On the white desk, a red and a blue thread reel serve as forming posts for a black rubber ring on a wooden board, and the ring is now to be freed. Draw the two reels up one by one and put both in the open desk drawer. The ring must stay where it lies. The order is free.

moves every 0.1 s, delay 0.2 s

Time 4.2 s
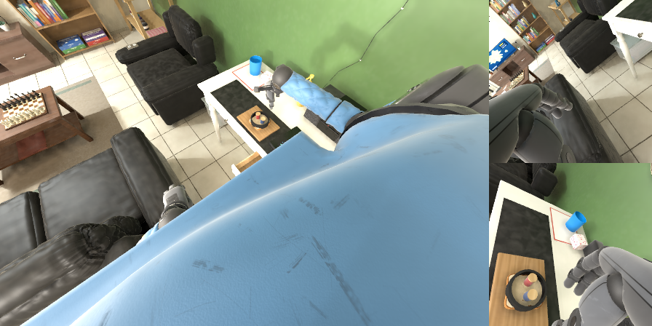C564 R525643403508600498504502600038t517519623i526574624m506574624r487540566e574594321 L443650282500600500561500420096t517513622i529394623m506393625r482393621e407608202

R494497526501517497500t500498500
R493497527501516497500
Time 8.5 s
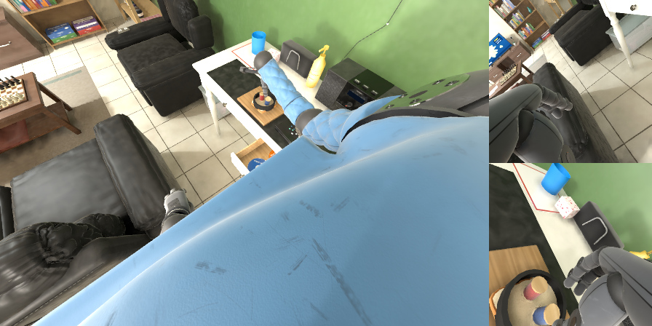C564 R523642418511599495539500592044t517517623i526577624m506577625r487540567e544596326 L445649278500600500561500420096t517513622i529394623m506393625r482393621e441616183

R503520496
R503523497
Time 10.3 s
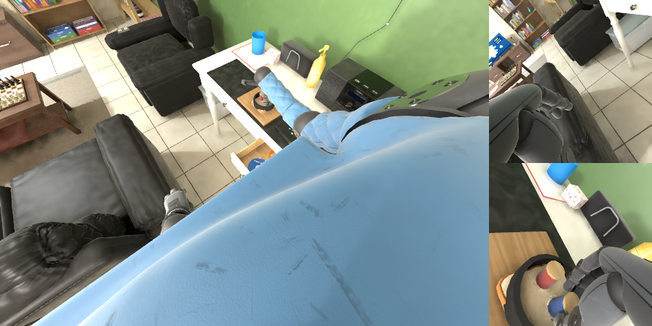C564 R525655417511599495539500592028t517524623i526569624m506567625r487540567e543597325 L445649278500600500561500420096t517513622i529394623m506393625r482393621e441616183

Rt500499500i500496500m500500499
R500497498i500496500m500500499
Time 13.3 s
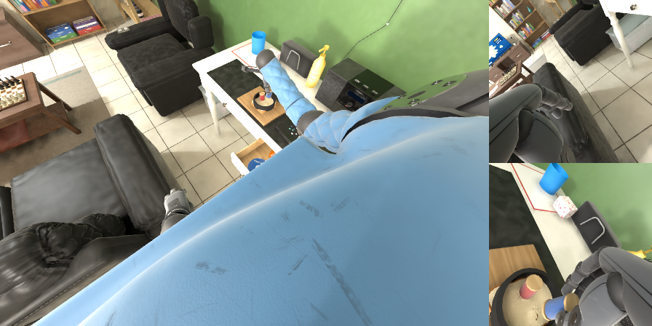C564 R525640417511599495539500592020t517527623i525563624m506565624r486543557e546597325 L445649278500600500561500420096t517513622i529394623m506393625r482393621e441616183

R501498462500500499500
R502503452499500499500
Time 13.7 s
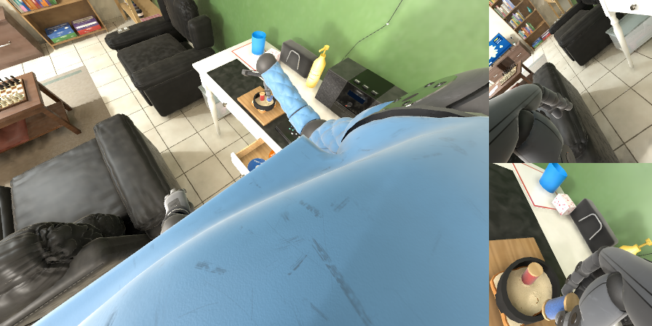C564 R526640401512599495539499592020t517527623i525563624m506565624r486543557e552605315 L445649278500600500561500420096t517513622i529394623m506393625r482393621e441616183

R500506445
R499506448498500498500e514511467
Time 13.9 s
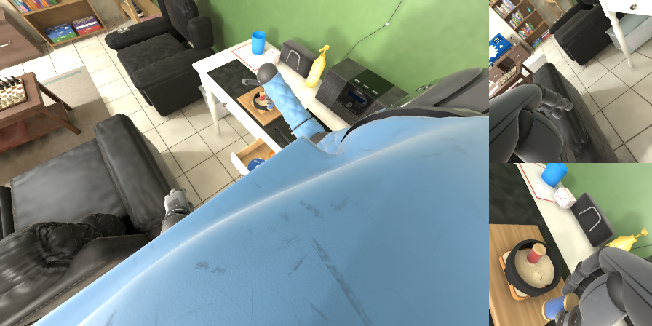C564 R526641392513599495539499592020t517527623i525563624m506565624r486543557e556609306 L445649278500600500561500420096t517513622i529394623m506393625r482393621e441616184

R500506448
R500506447498500498500
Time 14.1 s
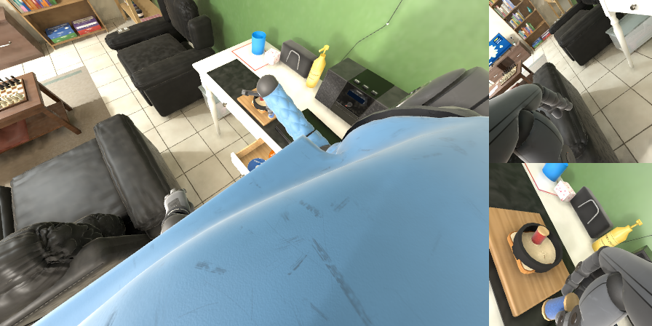C564 R526643378515599494539499592020t517527623i525563624m506565624r486543557e559611298 L445649279500600500561500420096t517513622i529394623m506393625r482393621e441616184

R501506447
R501505447499500498500
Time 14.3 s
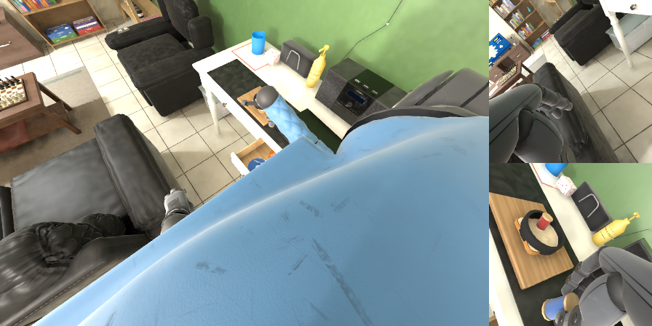C564 R526644369515599494539500592020t517527623i525563624m506565624r486543557e562613290 L445649279500600500561500420096t517513622i529394623m506393625r482393621e441616184

R500506445499500498500e513501463
R498509444499500498500
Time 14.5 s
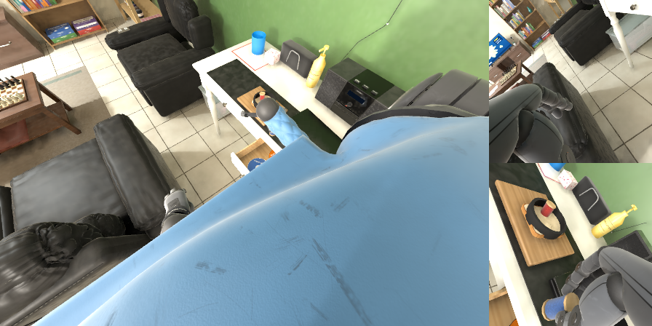C564 R527645358516598493539500592020t517527623i525563624m506565624r486543557e565614281 L445649279500600500561500420096t517513622i529394623m506393625r482393621e441616184

R498518447499500498500
R498527453499500498500
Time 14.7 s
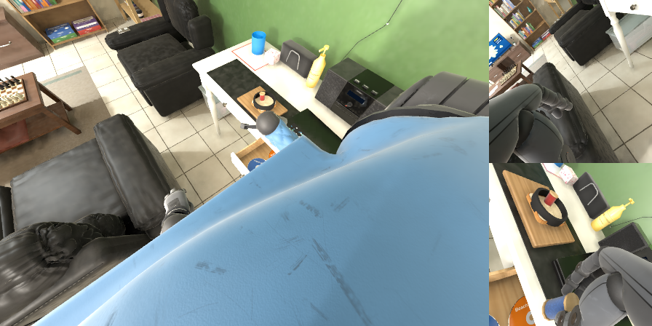C564 R527647345518598493539500592020t517527623i525563624m506565624r486543557e568614273 L445649279500600500561500420096t517513622i529394623m506393625r482393621e441616184

R499537468499500498500e505496477
R498543482e504497494
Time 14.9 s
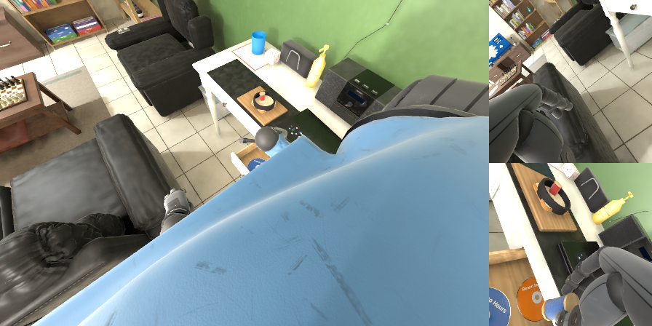C564 R526654332520598492539499592020t517527623i525563624m506565624r486543557e569613264 L445649279500600500561500420096t517513622i529394623m506393625r482393621e441616184

R499544492499500500500e505499507
R501542497
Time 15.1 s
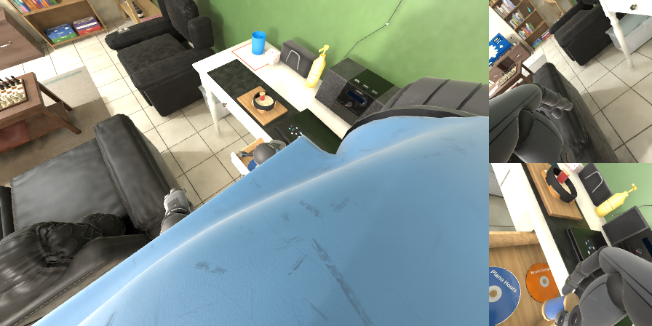C564 R526664328521597492539499592020t517527623i525563624m506565624r486543557e570612263 L445649279500600500561500420096t517513622i529394623m506393625r482393621e441616184

R501538499e496502506 L500499499
R500533499
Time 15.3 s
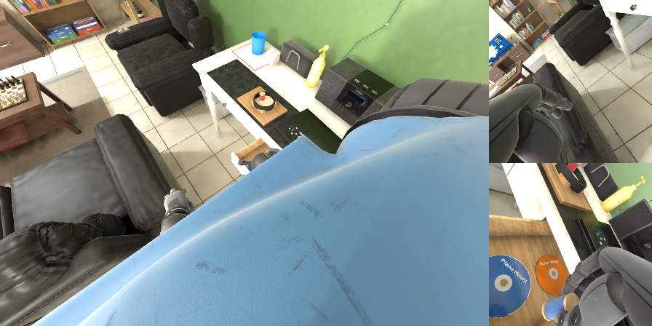C564 R526671327521597491539500592020t517527623i525563624m506565624r486543557e571612264 L445649279500600500561500420096t517513622i529394623m506393625r482393621e441616184

R500525500
R499517500
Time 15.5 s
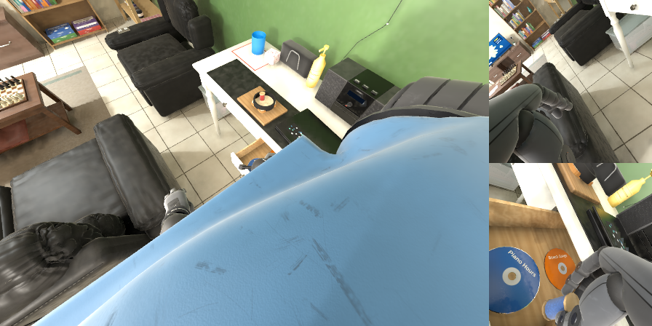C564 R526679327521597491539500592020t517527623i525563624m506565624r486543557e569613265 L445649279500600500561500420096t517513622i529394623m506393625r482393621e441616184

R499513500
R500511499
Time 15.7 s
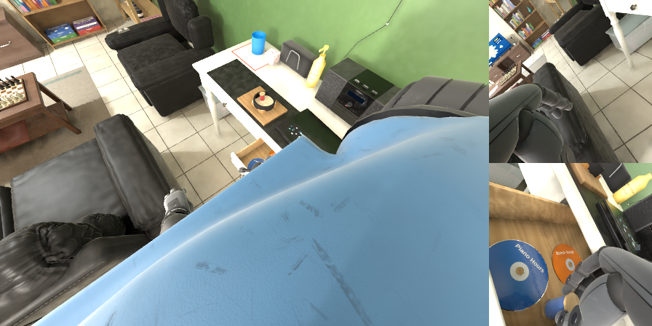C564 R526685327521597491539500592020t517527623i525563624m506565624r486543557e568613266 L445649279500600500561500420096t517513622i529394623m506393625r482393621e441616184

R500506499m500491496
hold
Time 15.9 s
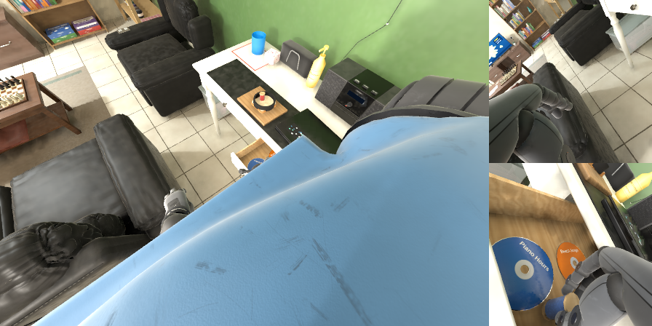C564 R526688327521597491539500592020t517527623i525563624m506565624r486543557e567614266 L445649279500600500561500420096t517513622i529394623m506393625r482393621e441616184

hold
hold
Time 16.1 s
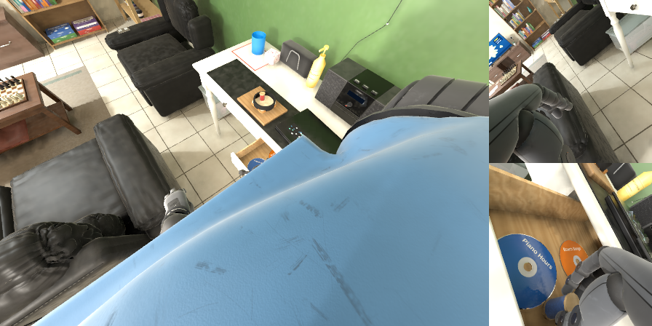C564 R526689327521597491539500592020t517527623i525563624m506565624r486543557e567614266 L445649279500600500561500420096t517513622i529394623m506393625r482393621e441616184

hold
hold
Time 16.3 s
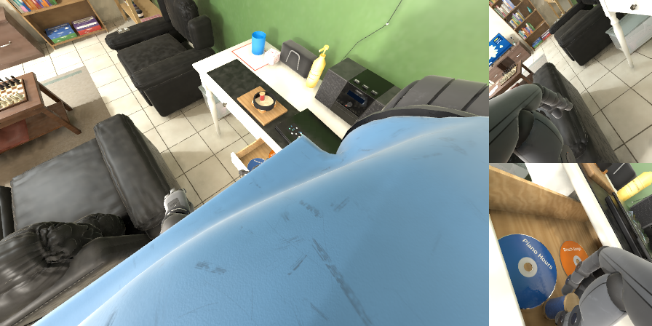C564 R526689327521597491539500592020t517527623i525563624m506564624r486543557e567614266 L445649279500600500561500420096t517513622i529394623m506393625r482393621e441616184

R501499500
hold
hold
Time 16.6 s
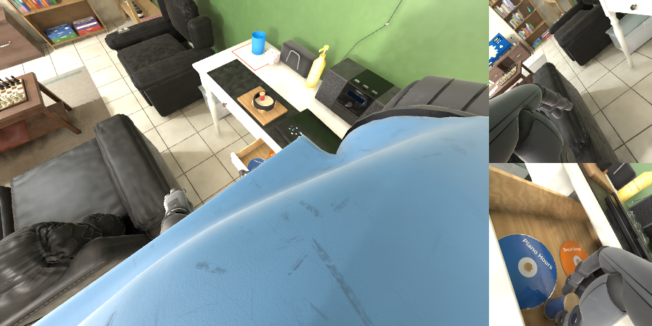C564 R526689327521597491539500592020t517527623i525563624m506564624r486543557e567614266 L445649279500600500561500420096t517513622i529394623m506393625r482393621e441616184

R500500500
hold
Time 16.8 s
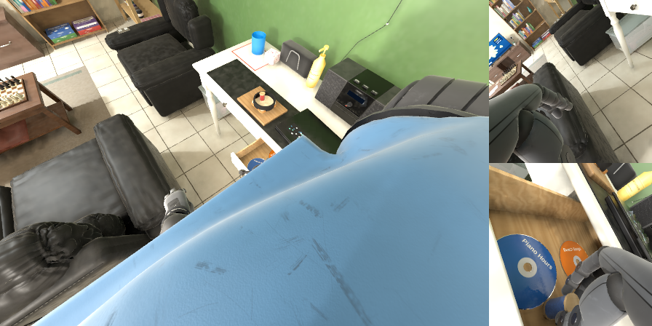C564 R526689327521597491539500592020t517527623i525563624m506564624r486543557e567614266 L445649279500600500561500420096t517513622i529394623m506393625r482393621e441616184

Rt500509498i500498499m500493497
Rt500503500i500499500m500498500
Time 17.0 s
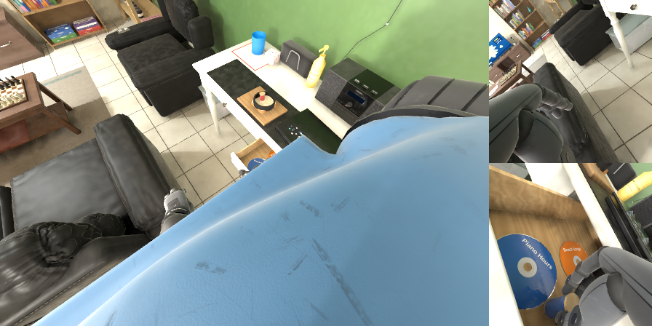C564 R526689328521597491539500592020t517527623i525563624m506564624r486543557e567614266 L445649279500600500561500420096t517513622i529394623m506393625r482393621e441616184

Rt500499500i500501500m500501500
Rt500499500i500502500m500502500
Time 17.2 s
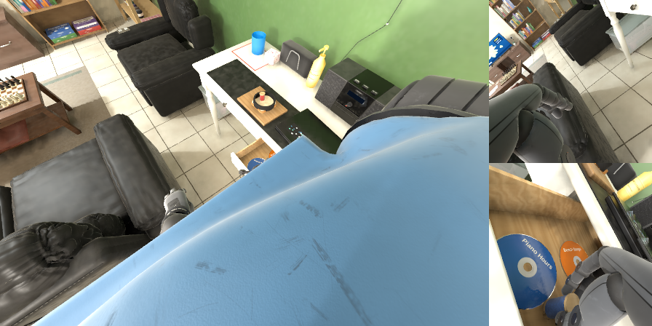C564 R526689328521597491539500592021t517526623i525563624m506564624r486543557e567614266 L445649279500600500561500420096t517513622i529394623m506393625r482393621e441616184

Rt500499500i500502500m500502500
Rt500498500i500503500m500502500
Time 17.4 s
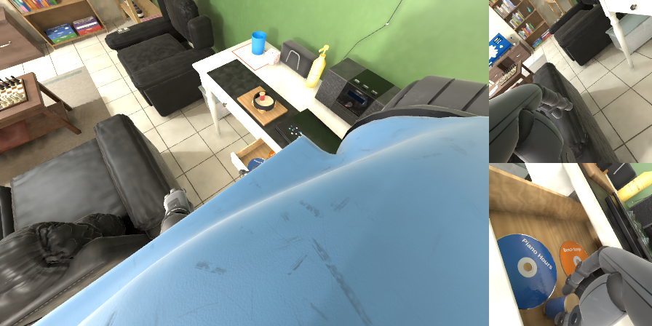C564 R526689328521597491539500592023t517525623i525564624m506566624r486543557e567614266 L445649279500600500561500420096t517513622i529394623m506393625r482393621e441616184

Rt500494500i501507501m500506500r500499501
Rt500491500i501511501m500510500r500499505
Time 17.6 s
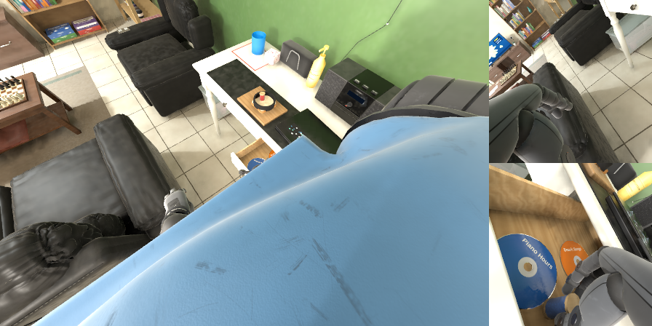C564 R526689328521597491539500592025t517524624i525565624m506567624r486543557e567614266 L445649279500600500561500420096t517513622i529394623m506393625r482393621e441616184

Rt500493500r500497507
Rr500498507
